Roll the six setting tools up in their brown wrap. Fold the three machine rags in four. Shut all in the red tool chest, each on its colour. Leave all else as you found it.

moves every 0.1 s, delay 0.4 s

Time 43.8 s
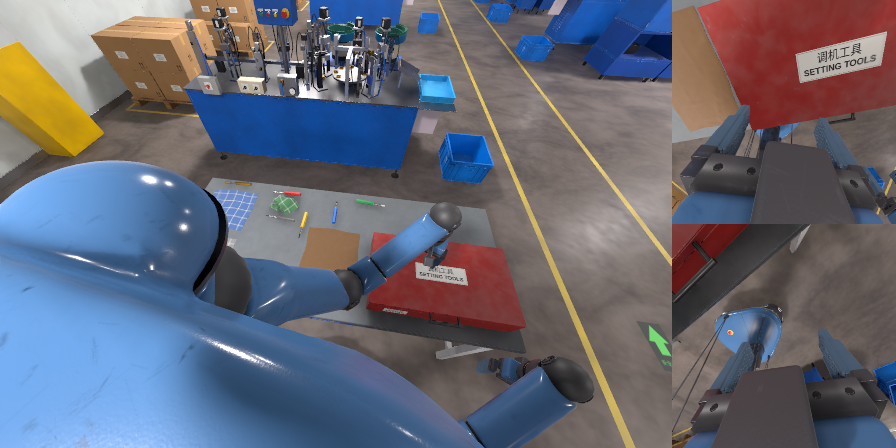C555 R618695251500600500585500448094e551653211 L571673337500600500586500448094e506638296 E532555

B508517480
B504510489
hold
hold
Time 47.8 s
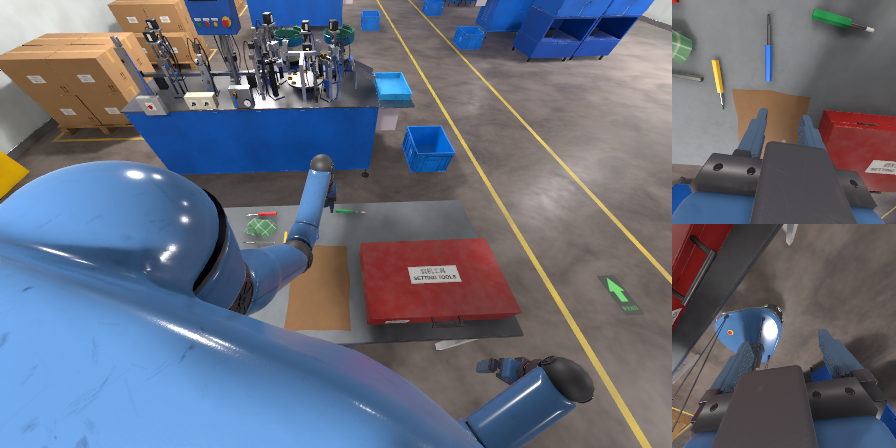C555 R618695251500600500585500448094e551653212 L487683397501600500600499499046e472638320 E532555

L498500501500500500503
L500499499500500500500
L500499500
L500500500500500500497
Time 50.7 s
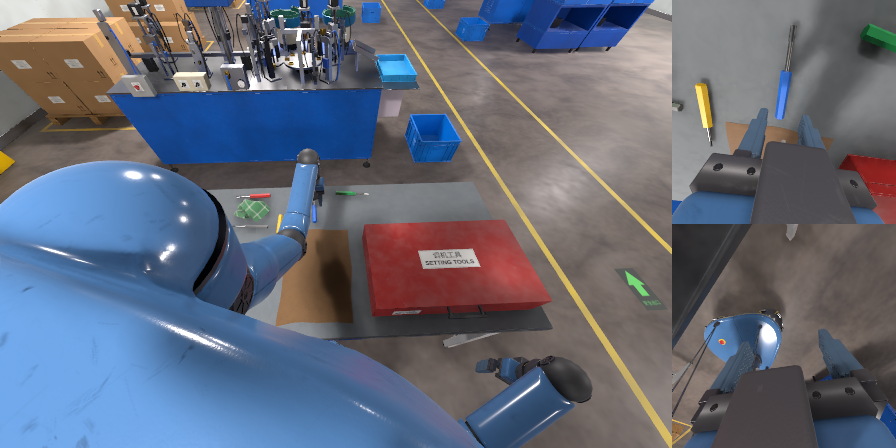C555 R618696251500600500585500448094e551653212 L477683405500600500600500506045e469634325 E532555

hold
L499505501
L499510502500499500503
L498514504
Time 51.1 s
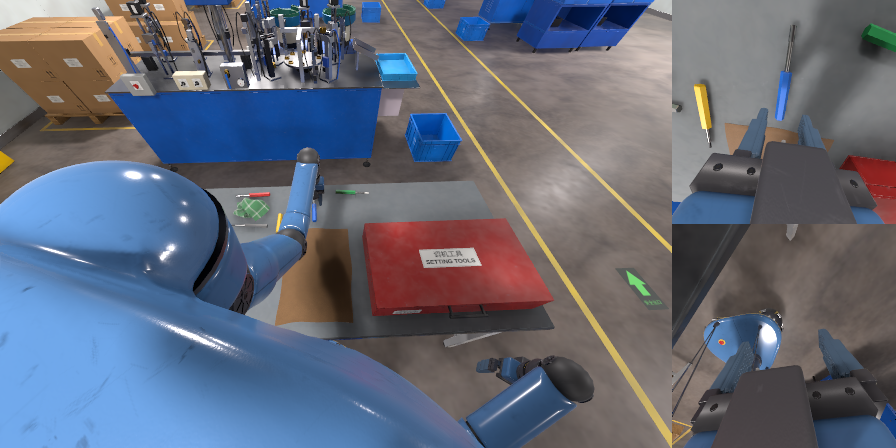C555 R618695252500600500585500448094e551653212 L477683405500600500600500506045e469634325 E532555

L498516505500499500497
L498518505500499500500
L498518505500499500493
L498517504500499500500
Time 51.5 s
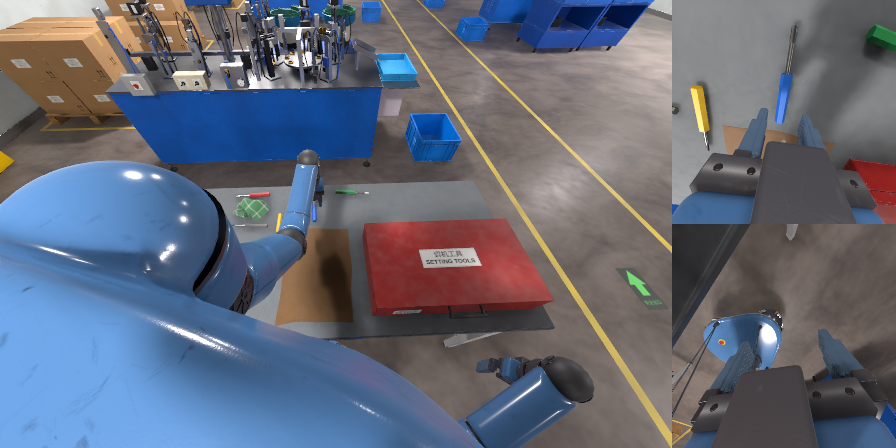C555 R618695251500600500585500448094e551653212 L477686405500600500600500506045e469634326 E532555

L498514504501499500492
L498511503501499500500
L499508502
hold
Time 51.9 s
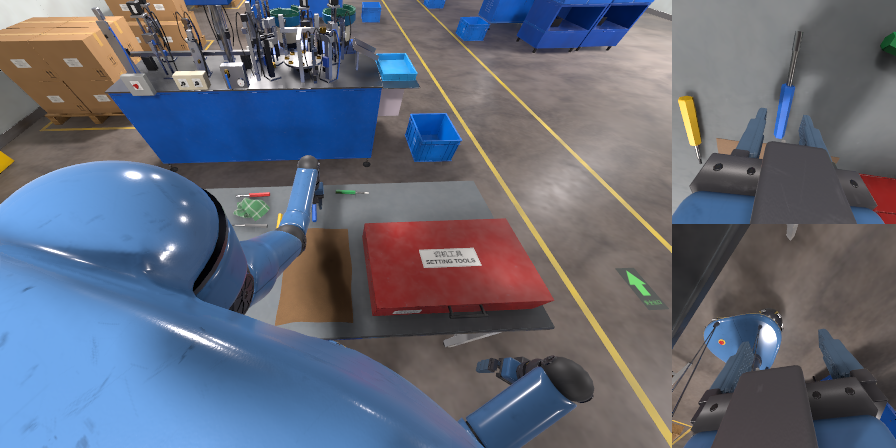C555 R618695251500600500585500448094e551653212 L476694408500600499600500508043e468633328 E532555

hold
hold
L500501500
L501502500
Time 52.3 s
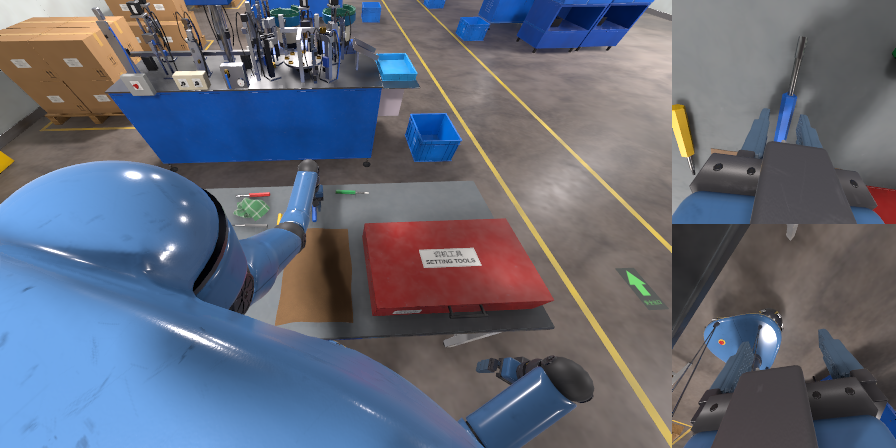C555 R618695251500600500585500448094e551653212 L475698409500600500600500509040e468631329 E532555

L501502500
L500503501
L500503501
L500502500
L501502500
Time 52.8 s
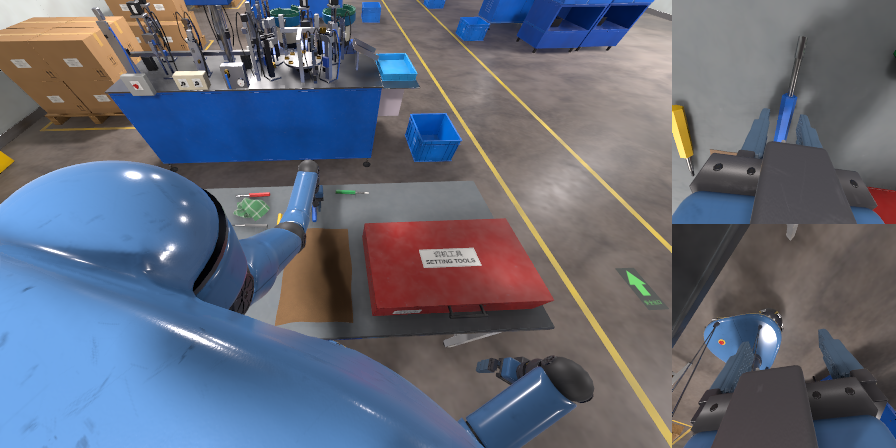C555 R618695251500600500585500448094e551653212 L475699409500600500600500509040e468631329 E532555

L501503500
L500502500
L500502500
L500503500
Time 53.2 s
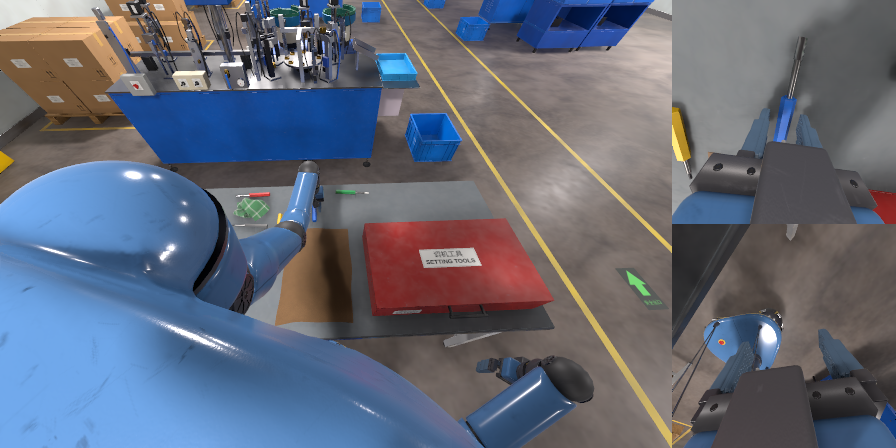C555 R618695251500600500585500448094e551653212 L475700409500600500600500509040e468631330 E532555

L500503500
L500503500
L500500500
hold
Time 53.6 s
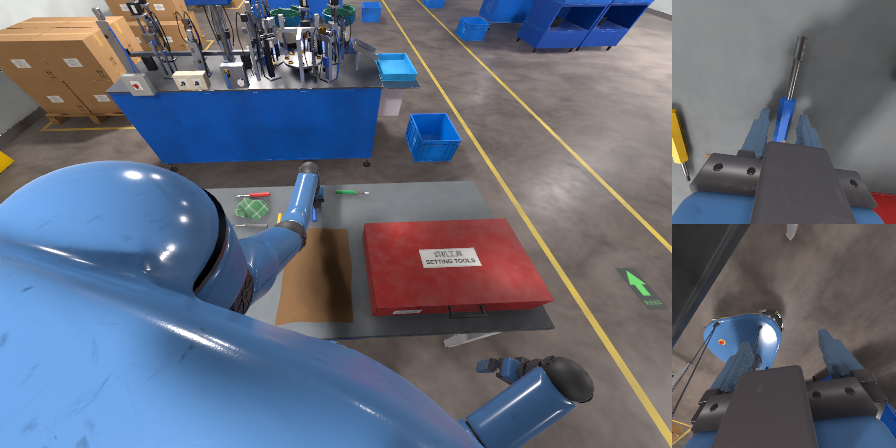C555 R618695251500600500585500448094e551653212 L476701409500600500600500509040e468631330 E532555

hold
hold
hold
hold
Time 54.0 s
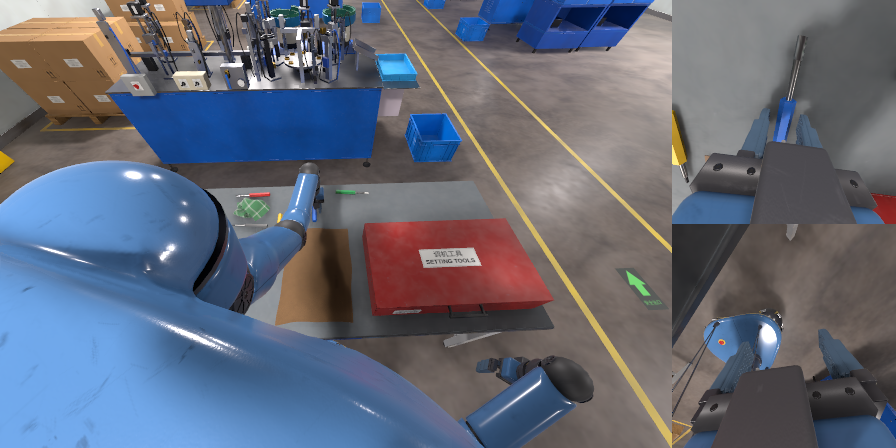C555 R618695252500600500585500448094e551653212 L476702410500600500600500509040e468631330 E532555

L499499501
hold
L499499501
hold
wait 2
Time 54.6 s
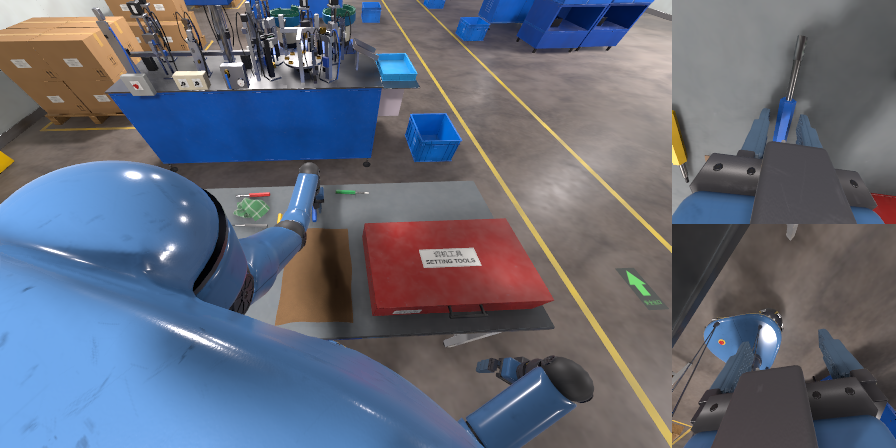C555 R618695252500600500585500448094e551653212 L476702409500600500600500509040e468631330 E532555

L500500500500500500494
hold
hold
hold
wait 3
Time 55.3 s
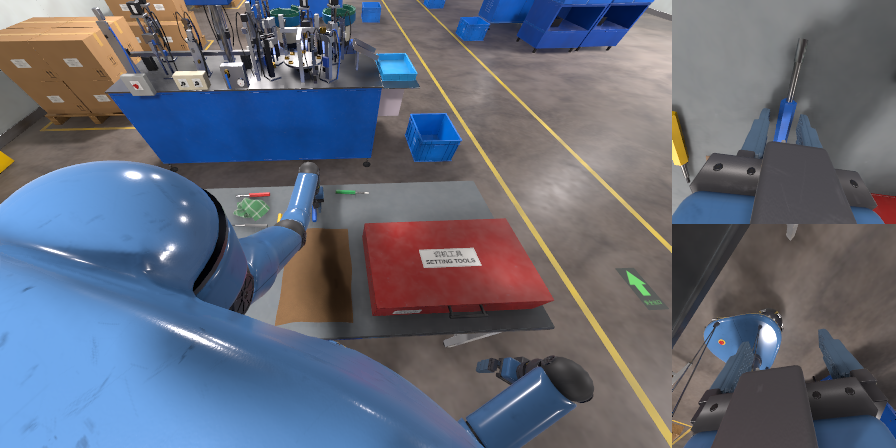C555 R618695251500600500585500448094e551653212 L475702410500600500600500509040e468630330 E532555

L500500499500500500494
hold
L500500500500500500494
hold
L500499500500500500494
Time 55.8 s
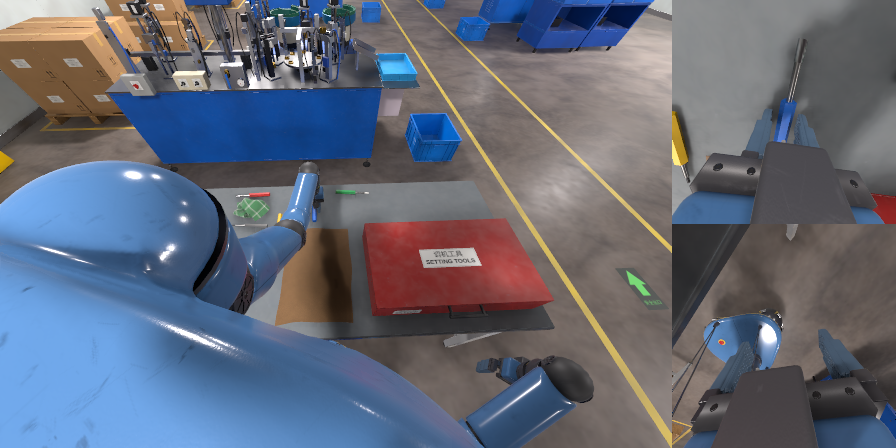C555 R618695251500600500585500448094e551653212 L475701410500600500600500509028e468630330 E532555

hold
L500500500500500500494
hold
hold
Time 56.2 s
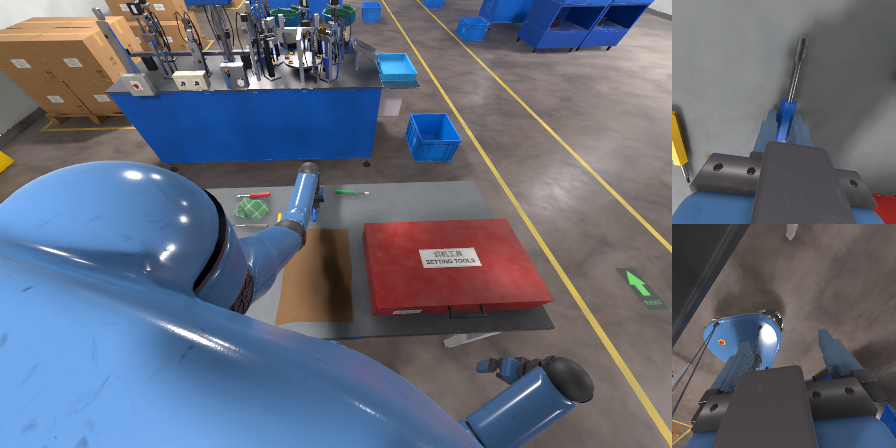C555 R618695251500600500585500448094e551653212 L475702410500600500600500509020e468630330 E532555

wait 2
L499489496500497500500
L499478492500494500500
L499475489499492499500
L499478487499491499500
L500487485500488500500
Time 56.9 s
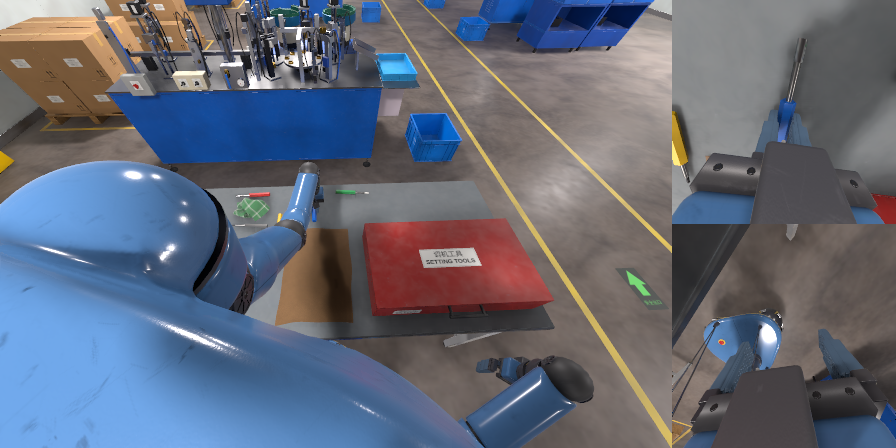C555 R618695251500600500585500448094e551653212 L475701409500600500600500510019e468630330 E532555

L502496484500485500500
L502500484499485500500
L501500484499485500500
L502499484500485500500
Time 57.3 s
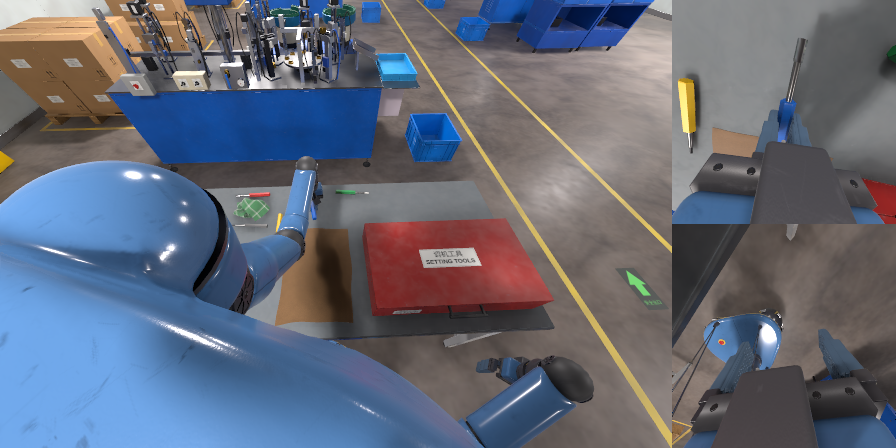C555 R618695252500600500585500448094e551653212 L475691405501600500597499523019e468635325 E532555

L502499484500485500500
L502499484500484500500
L503499484500484500500
L503500484500485500500
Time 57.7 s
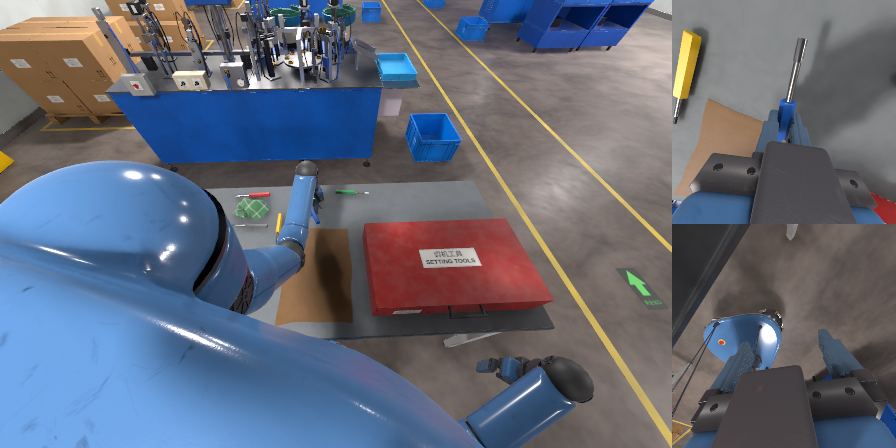C555 R618695251500600500585500448094e551653212 L476691397501600500589499545019e467639318 E532555

L503501484500485500500
L503500483499485500500
L504500482499485500500
L504500482500485500500
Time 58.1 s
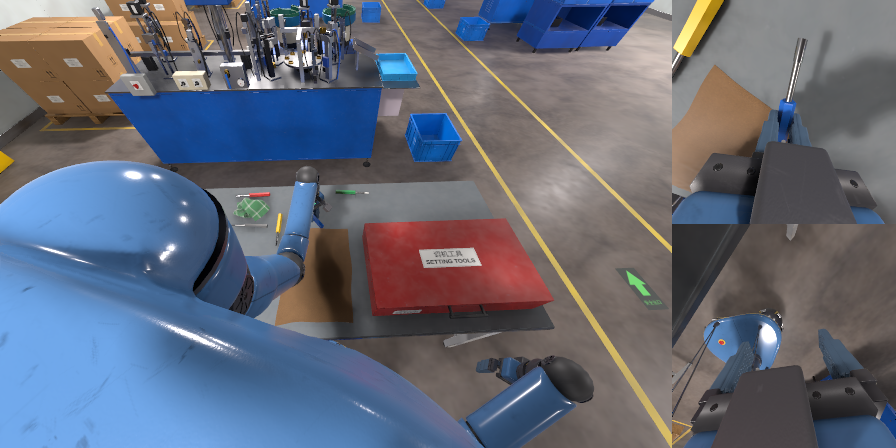C555 R618695251500600500585500448094e551653212 L477690390501600501576499565019e468643312 E532555

L504499482500485500500
L504500481500485500500
L505500480500485500500
L505500480500484500500
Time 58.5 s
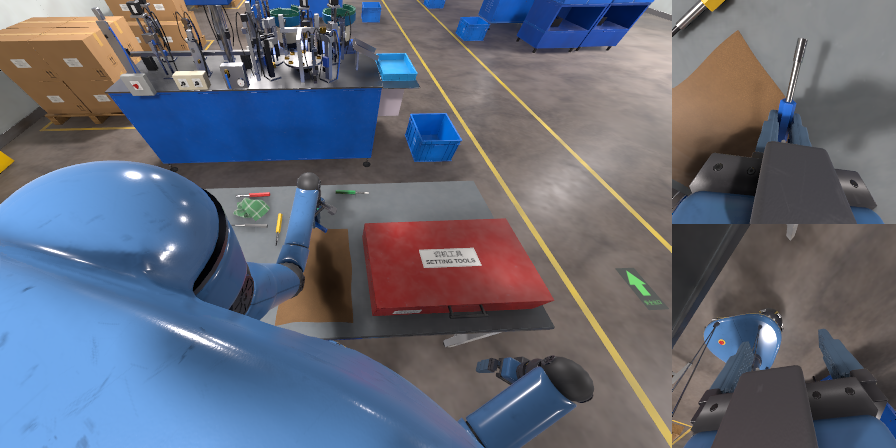C555 R618695251500600500585500448094e551653212 L478691382500600500558499581019e468646305 E532555

L504500480500484500500
L503500480499485500500
L504500481499485500500
L505500481500485500500
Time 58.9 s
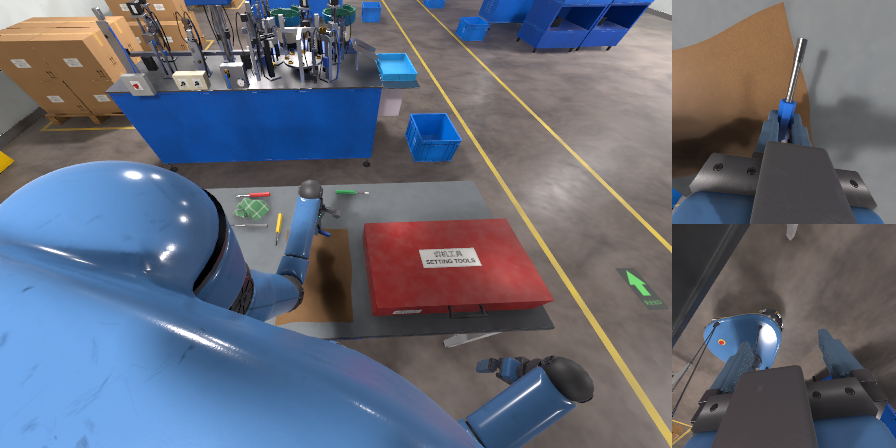C555 R618695251500600500585500448094e551653212 L481691374500600501537499593019e467649297 E532555

L504501479500486500500
L503508479500488499500
L504515480500491499500
L504517485500494500500
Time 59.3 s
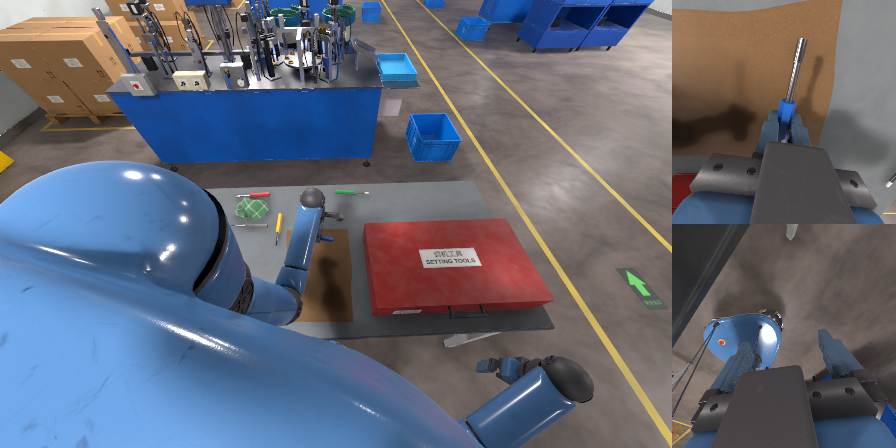C555 R618695251500600500585500448094e551653212 L482691365500600501514500599019e467651290 E532555

L502514490500496500500
L501508495
L501502499500499500500
hold
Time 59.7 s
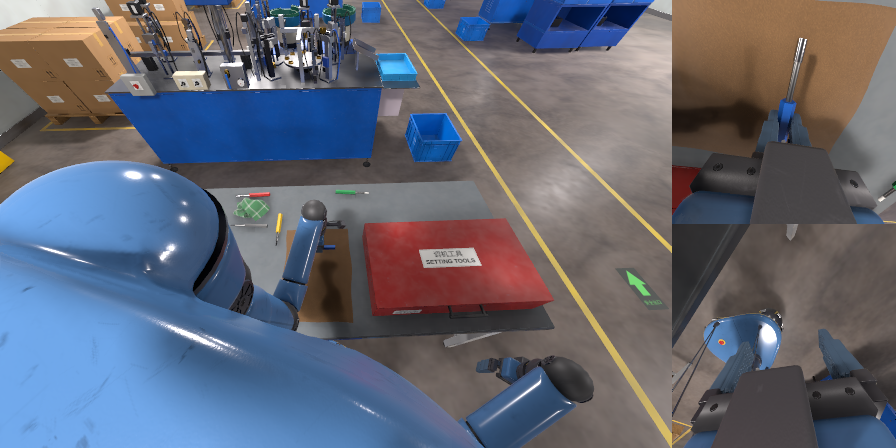C555 R618695252500600500585500448094e551653212 L484695356500600501497499600019e465652281 E532555

hold
hold
L500501500
L499502500
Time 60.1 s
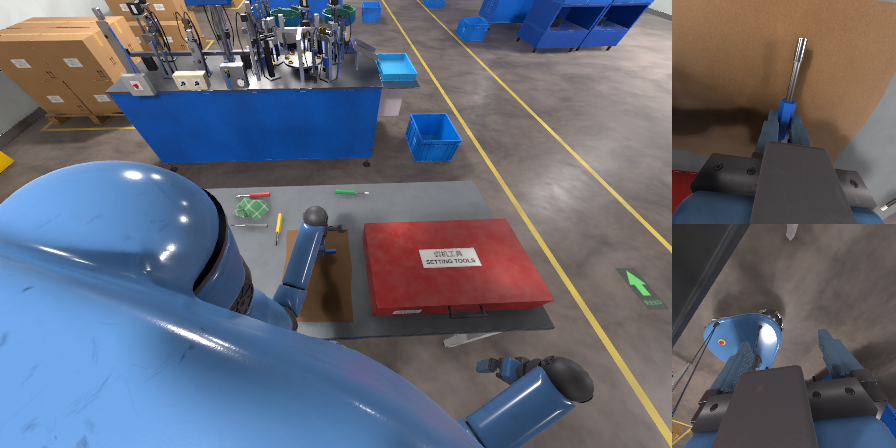C555 R618695251500600500585500448094e551653212 L485698354500600501494499600019e465653278 E532555

L499503500
L500503500
L500502499
L500502499
L500503500
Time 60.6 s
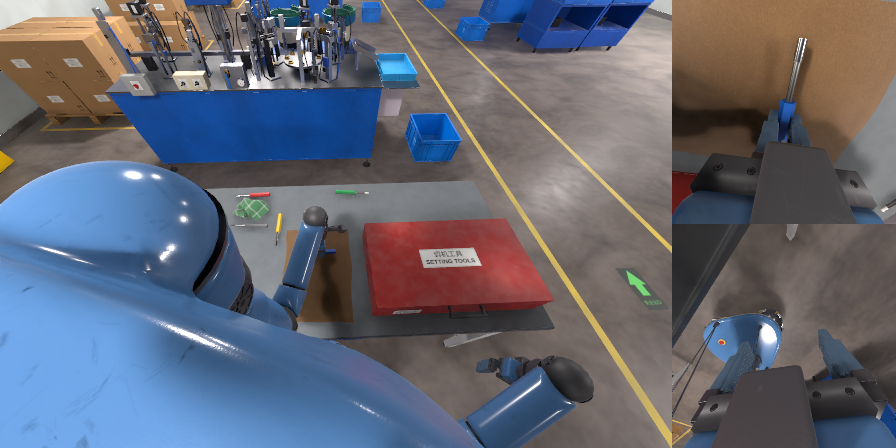C555 R618695251500600500585500448094e551653212 L485699354500600501494499600019e465653278 E532555

L500503500
L500503500
L500503499
hold
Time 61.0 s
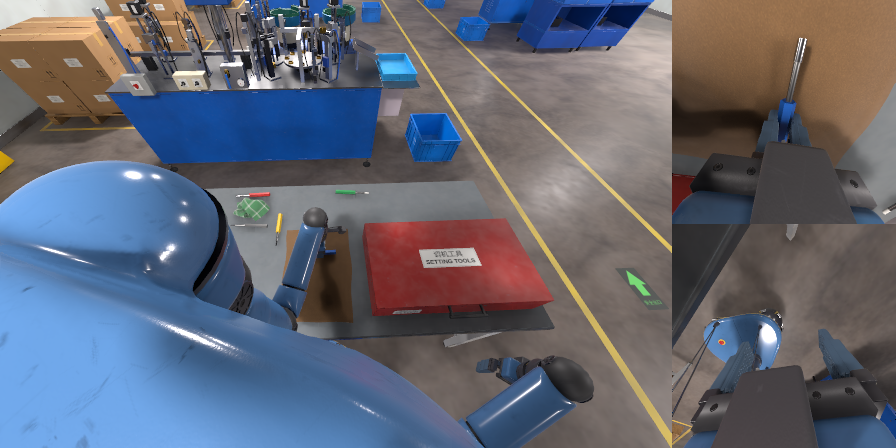C555 R618695251500600500585500448094e551653212 L485700354500600501494499600019e465653277 E532555

L500500500
hold
hold
hold
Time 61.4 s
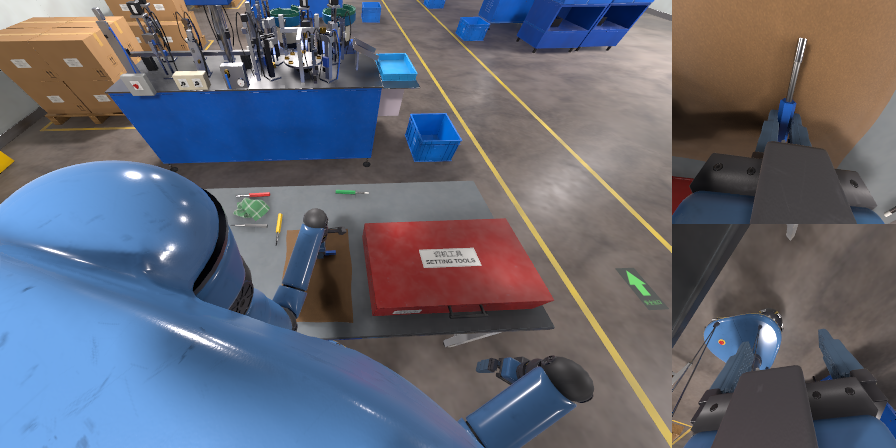C555 R618695252500600500585500448094e551653212 L485701354500600501494499600019e465653277 E532555

hold
hold
L500500500500500500515
L500500500500500500508
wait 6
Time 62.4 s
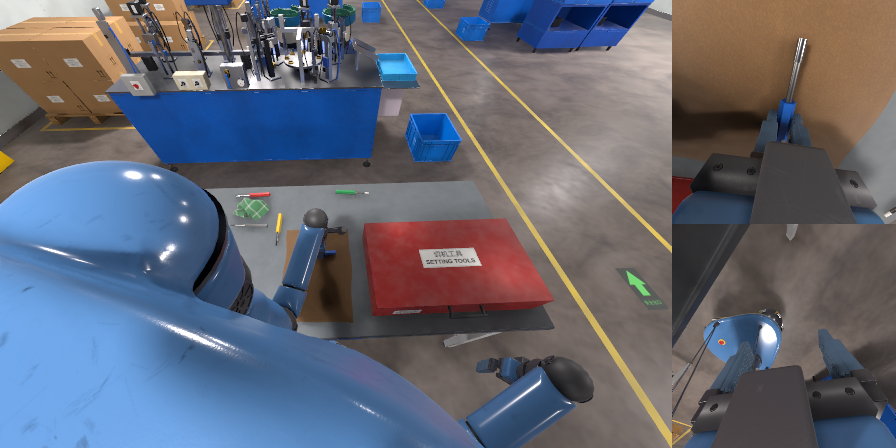C555 R618695251500600500585500448094e551653212 L485701354500600501494499600029e465653277 E532555

L499487501500501500500
L498475502500503500504
L497476503500507500500
L496484504500511500500
L494490505499513500500
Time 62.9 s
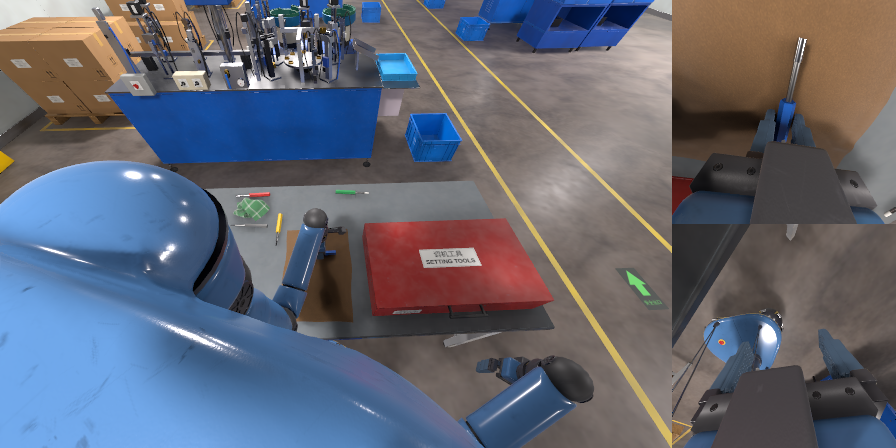C555 R618695251500600500585500448094e551653212 L485701354500600500494500600027e465653277 E532555

L493494506499514500500
L492496506500515500500
L491496507500515500500
L489496507500515500500
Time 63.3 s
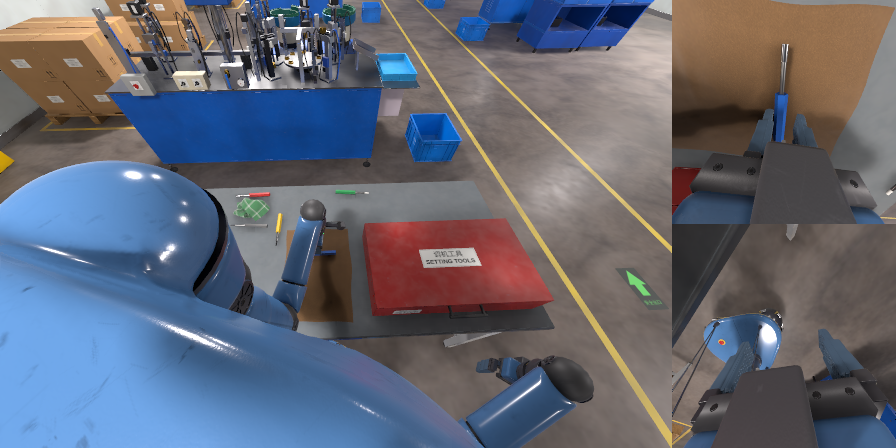C555 R618695252500600500585500448094e551653212 L483692356500600501507499600031e465653280 E532555

L488496507500516500503
L487496508500516500500
L486497509500515500504
L485498509500515501500
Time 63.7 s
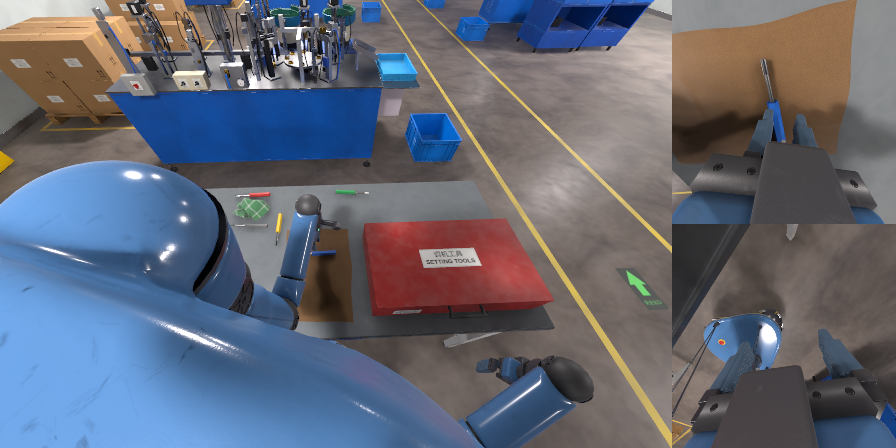C555 R618695251500600500585500448094e551653212 L479690359501600500530500596031e465652283 E532555

L484498509500515501505
L483497510500515500500
L483498510501515500500
L483499510501515500500
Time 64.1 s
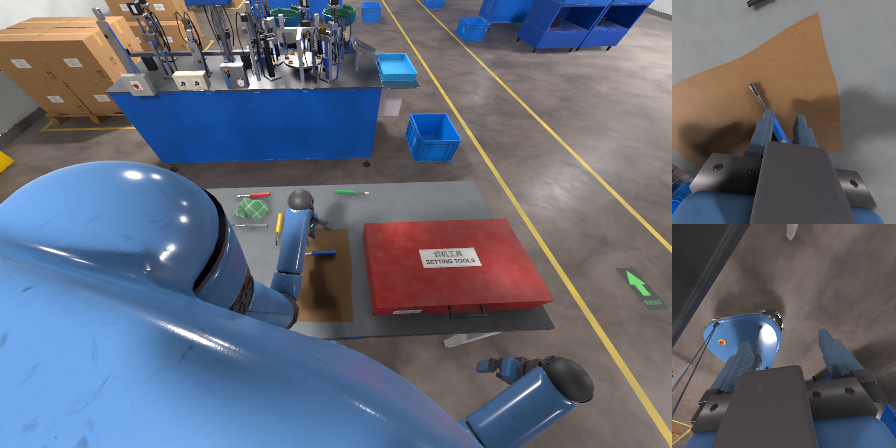C555 R618695251500600500585500448094e551653212 L473688362501600500552500586034e465652286 E532555

L482498511500515500500
L482498513500515500500
L481499513500515501503
L480499513500516501500
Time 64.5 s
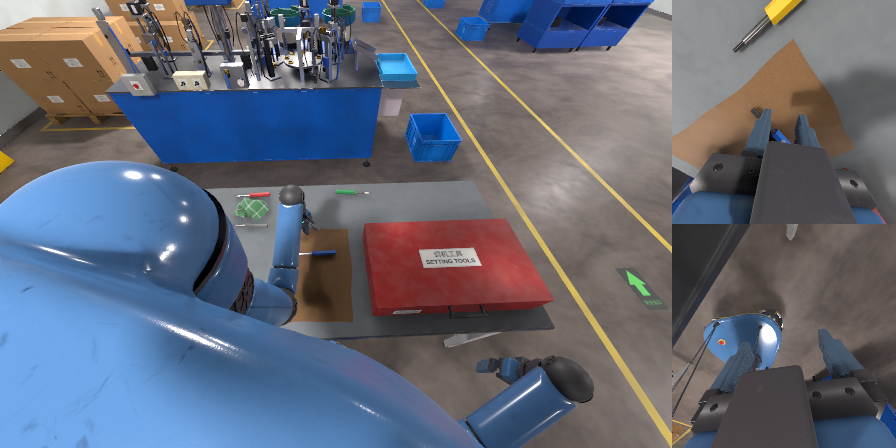C555 R618695251500600500585500448094e551653212 L466688367501600500570499571036e464651289 E532555

L481500512500516500504
L481500513500515500500
L481500514500515500500
L480501515500515500500
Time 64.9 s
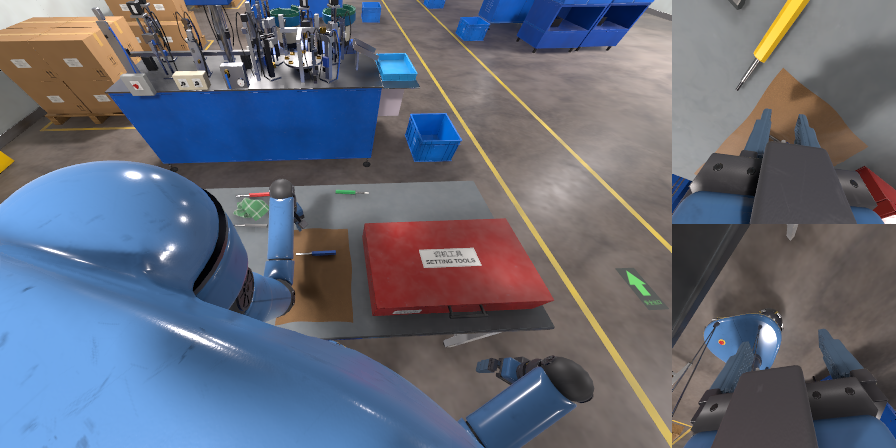C555 R618695251500600500585500448094e551653212 L457687372500600500585500552036e462650294 E532555

L480503515500515500500
L480505516501514501500
L480507517501512501500
L484507513500509500500
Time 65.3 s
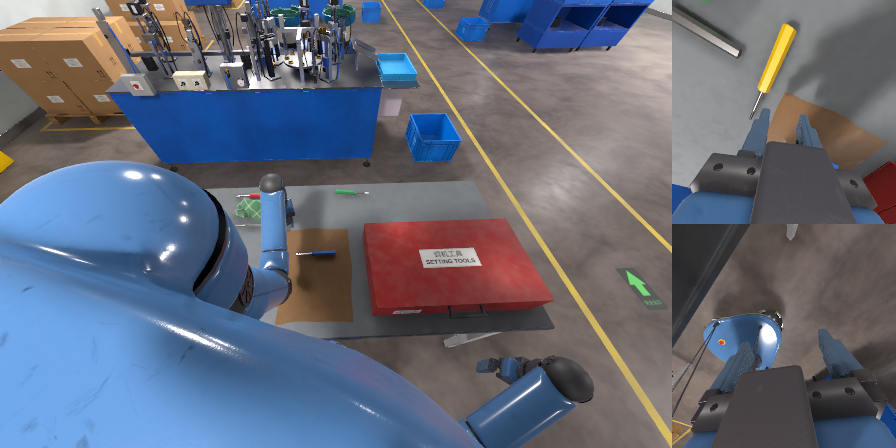C555 R618695252500600500585500448094e551653212 L449687378501600499595499530040e459648301 E532555

L490506510500507500500
L495503506
hold
hold
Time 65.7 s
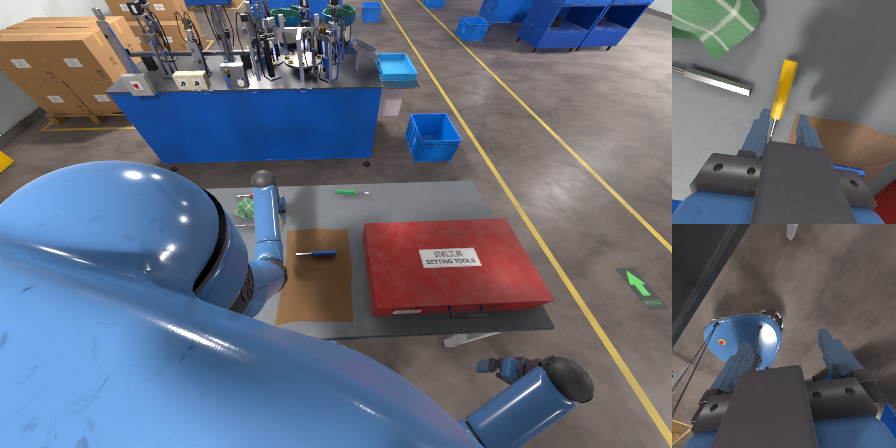C555 R618695251500600500585500448094e551653212 L440690385500600500599500510040e456645307 E532555

hold
hold
L500501494500500500503
L501501488500500500495
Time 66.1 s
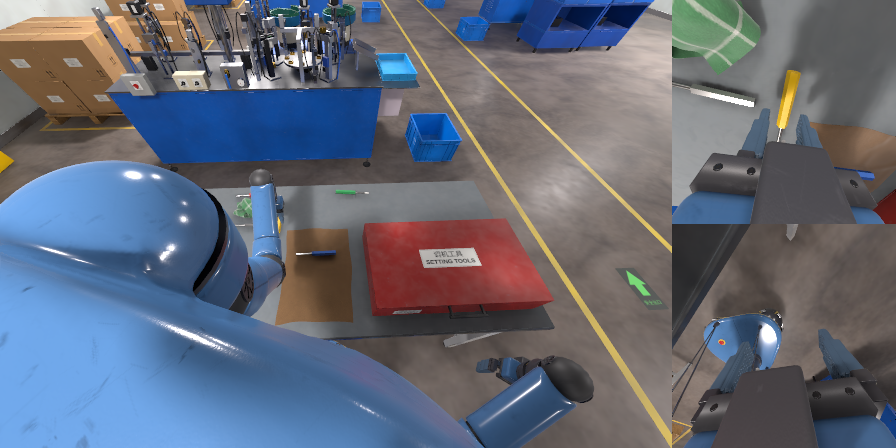C555 R618695251500600500585500448094e551653212 L438691387500600500600500506040e454644310 E532555

L502503484
L502504482500500500494
L501506483
L501507485500500500495
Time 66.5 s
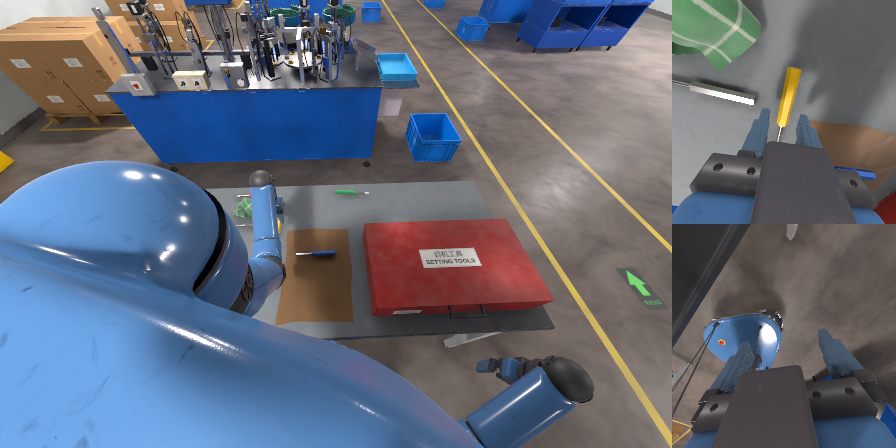C555 R618695251500600500585500448094e551653212 L438692386500600500600500506040e455644309 E532555

L501509488
L501510490
L500511493
L499512495500500500497
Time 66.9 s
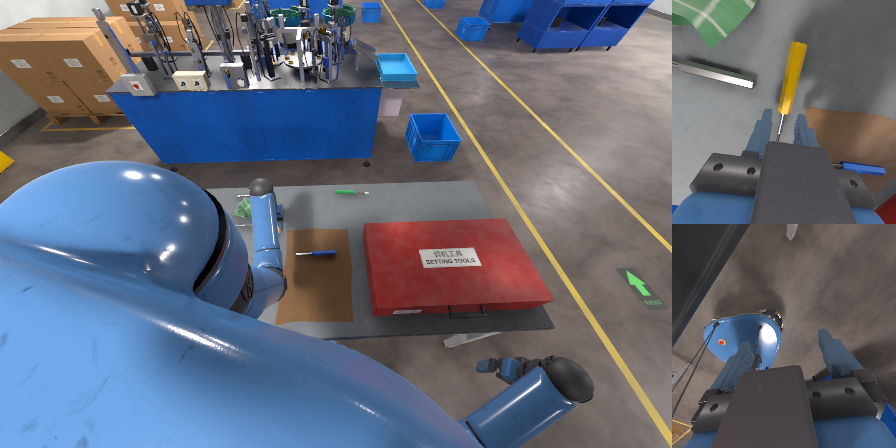C555 R618695252500600500585500448094e551653212 L439694379500600500600500506029e456647302 E532555

L499511497500500500507
L500509498
L500505499
hold
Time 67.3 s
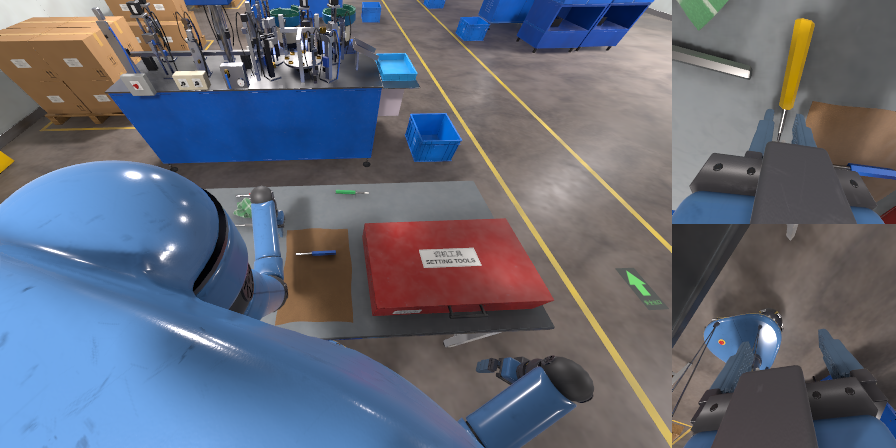C555 R618695251500600500585500448094e551653212 L439699374500600500600500506026e457649297 E532555

hold
hold
hold
L500500500500500500493
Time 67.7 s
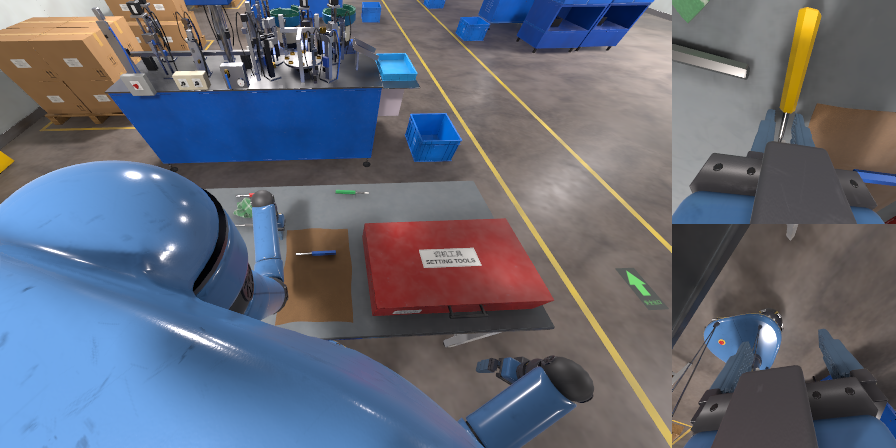C555 R618695251500600500585500448094e551653212 L439702374500600500600500506026e457649296 E532555

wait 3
L500500500500500500493
L500500500500500500493
L500500500500500500494
L500500500500500500496
L500500500500500500497
hold
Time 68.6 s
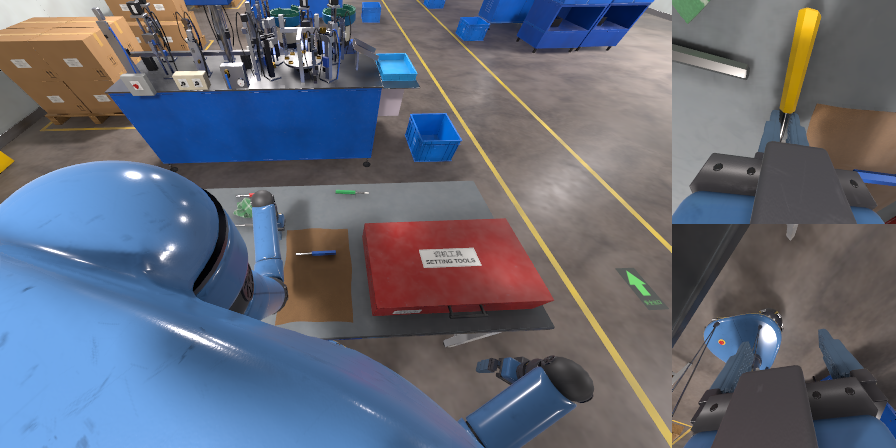C555 R618695251500600500585500448094e551653212 L439702374500600500600500506015e457649296 E532555

hold
hold
hold
hold
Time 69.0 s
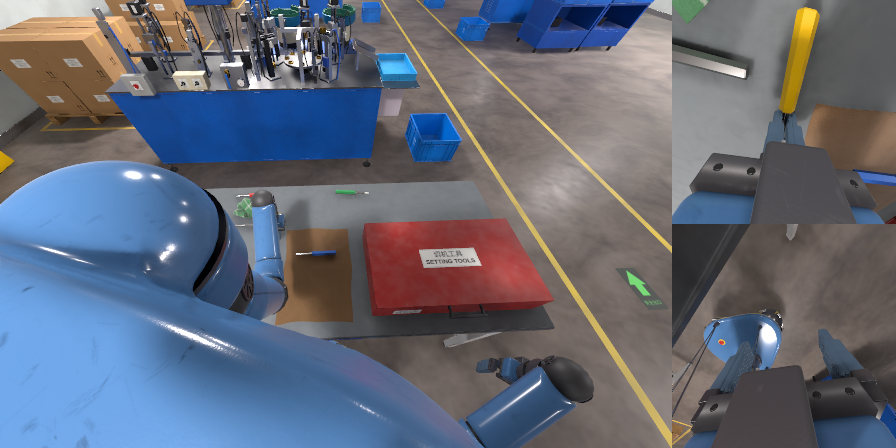C555 R618695252500600500585500448094e551653212 L439702374500600500600500506007e457649296 E532555

L501487499500503500500
L502476497500506500500
L504478496500510500500
L506484495500513500500
L508491495500514500500
L509497495500516500500
L509499494500516500500
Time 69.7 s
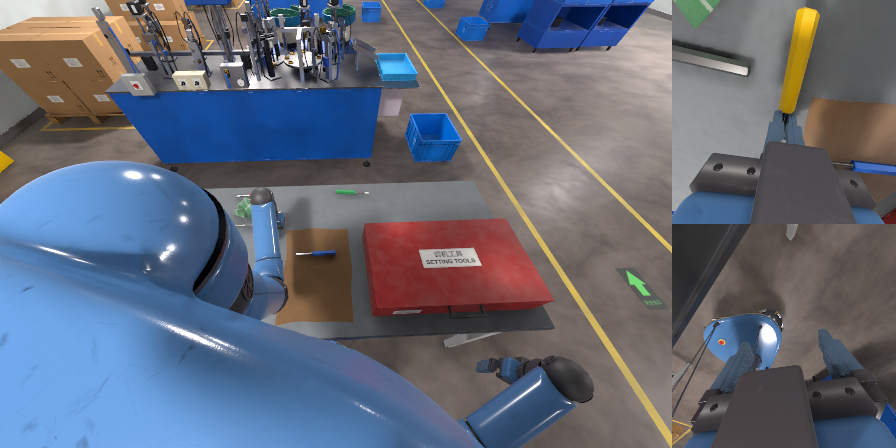C555 R618695251500600500585500448094e551653212 L440696373500600500600500501007e457649295 E532555

L509499493500516500500
L510499493500516500500
L510499493500516500500
L510499492500516500500
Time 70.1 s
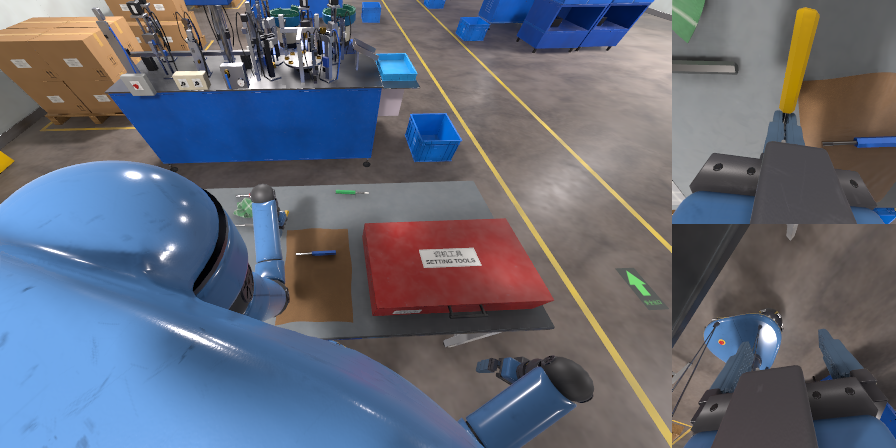C555 R618695251500600500585500448094e551653212 L443692371500600500598500479007e458650294 E532555

L511499491500516500500
L511499491500516500500
L511499491500516499500
L512499490500516499500
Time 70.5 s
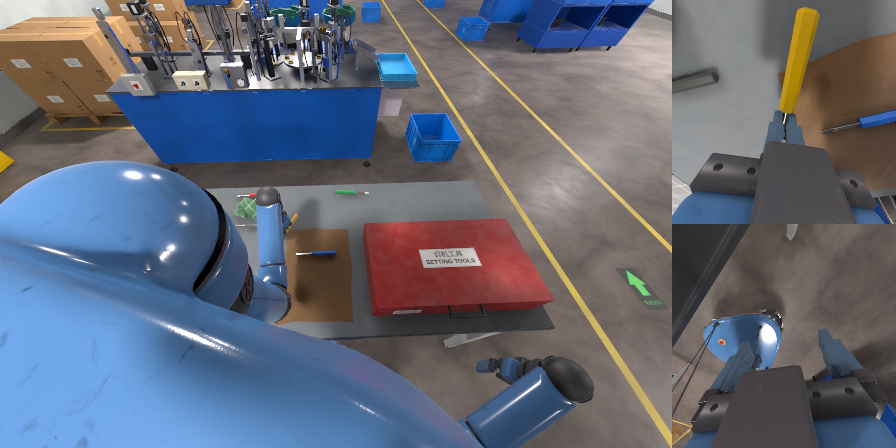C555 R618695251500600500585500448094e551653212 L447692368500600500590500455007e460651291 E532555

L514499489500516500500
L513499489500515500500
L513499489500516500500
L513500488500516500500
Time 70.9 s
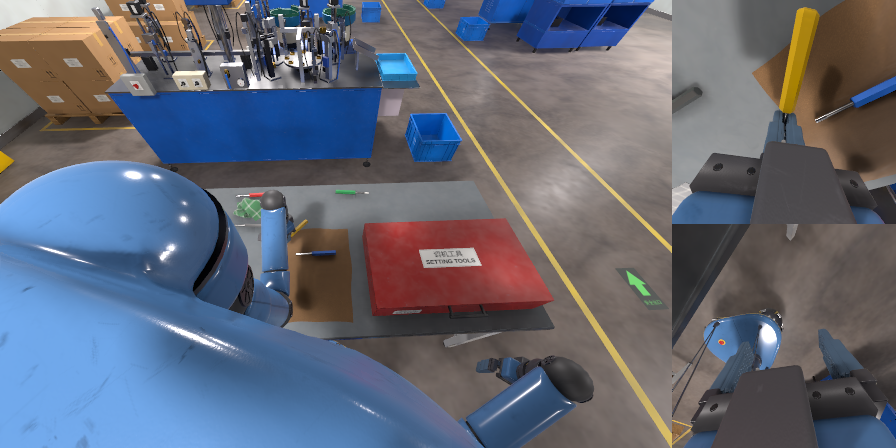C555 R618695251500600500585500448094e551653212 L452691364500600500576500434007e461652286 E532555

L513500488500516500500
L513499489500516500500
L514499489500516500500
L514500489499516499500
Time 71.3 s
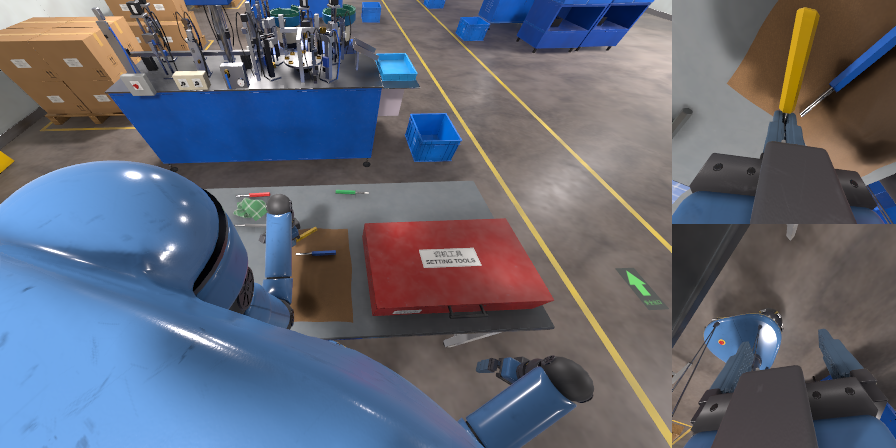C555 R618695251500600500585500448094e551653212 L458691359500600500557500418007e462652281 E532555

L514501489499515499500
L514502490500514500500
L512505490500513500500
L509506492500510500500
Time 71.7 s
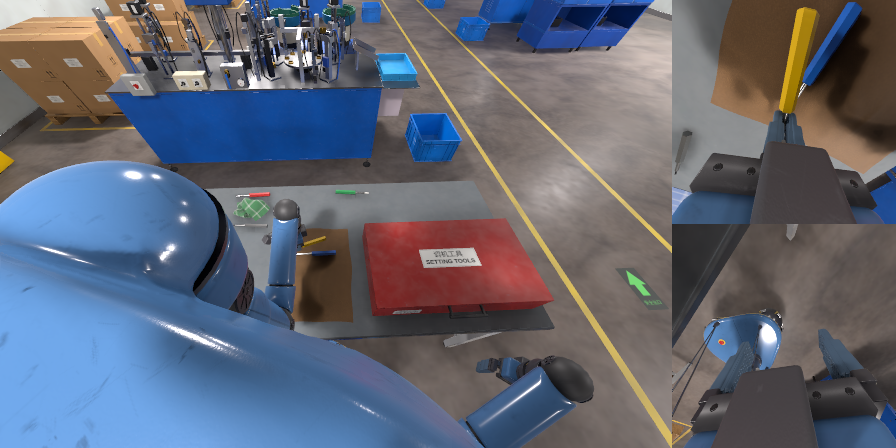C555 R618695251500600500585500448094e551653212 L465691354500600500535500406007e463653276 E532555

L507506495500507499500
L504504497500504499500
hold
hold
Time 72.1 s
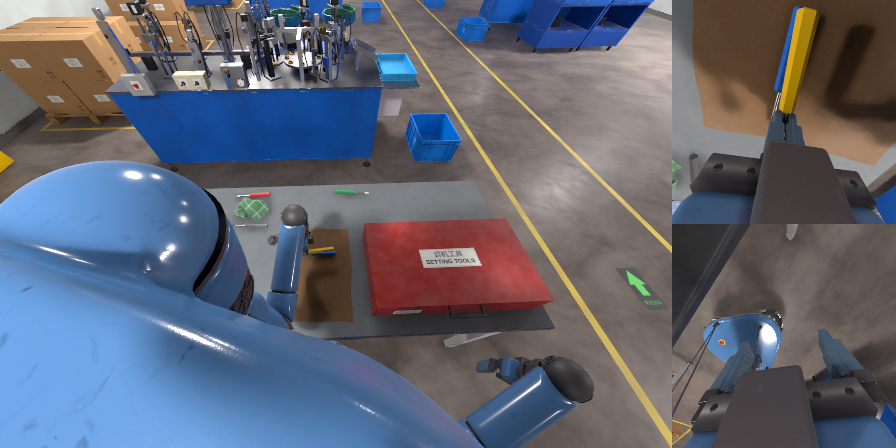C555 R618695251500600500585500448094e551653212 L471692349500600499513499401007e463653272 E532555

hold
L500502500
L501505500
L501507500
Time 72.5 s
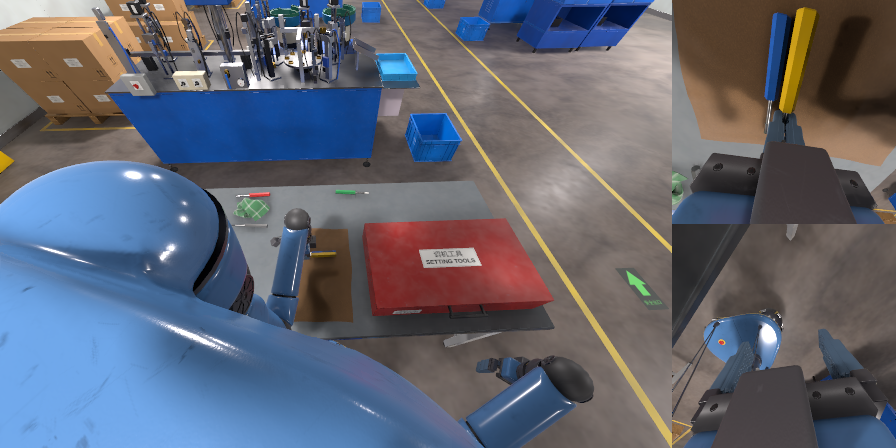C555 R618695251500600500585500448094e551653212 L473694348500600499506499400007e463653270 E532555

L501507500
L501506500
L501505500
L501503500
hold
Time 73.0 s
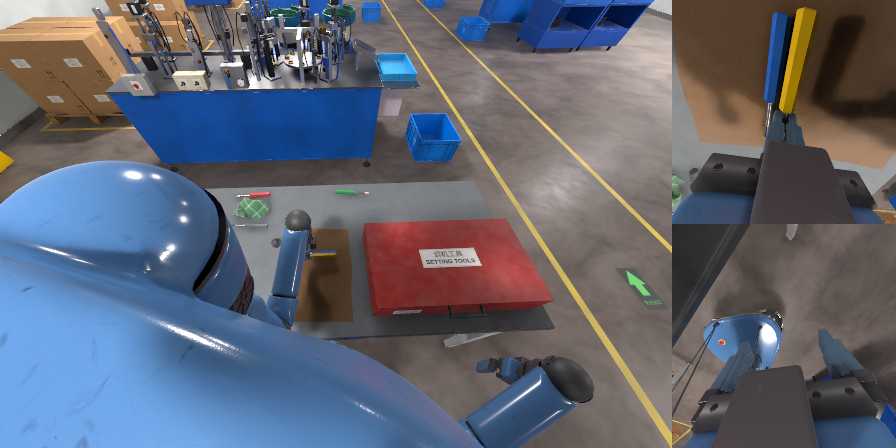C555 R618695251500600500585500448094e551653212 L473696348500600499506499400007e463653270 E532555

hold
hold
L499501500
L499502500
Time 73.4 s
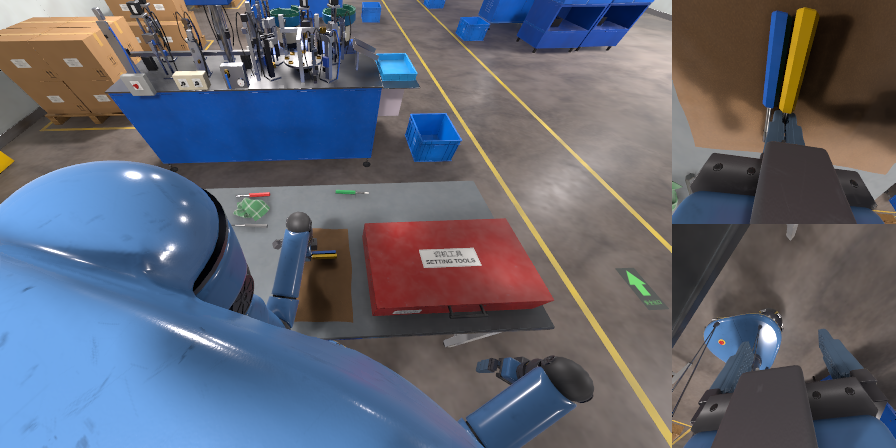C555 R618695251500600500585500448094e551653212 L473699348500600499506499400007e463653270 E532555

L499502500
L500502499
L500503499
L499503499
L499502500
